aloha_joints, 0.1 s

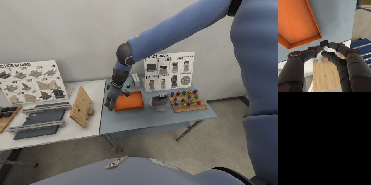R joints 112 9 -110 126 -42 6 35, 457 222 98, -13 36 -92, -98 10 18, 9, tips 0 -20 175, 15 23 178, -15 0 174. Torso joints 579. Base. Camera 134 6 612, 65 6 -75, 9 -100 0
[1.958, 0.155, -1.913, 2.196, -0.732, 0.103, 0.620, 0.06, 0.000, -0.020, 0.175, 0.015, 0.023, 0.178, -0.015, 0.000, 0.174, 0.579, 0.000, 0.000, 0.000]

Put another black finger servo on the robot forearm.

[1.987, 0.245, -1.939, 2.228, -0.729, 0.148, 0.569, 0.00, 0.000, -0.011, 0.171, 0.015, 0.009, 0.174, -0.015, 0.000, 0.173, 0.580, 0.000, 0.000, 0.000]
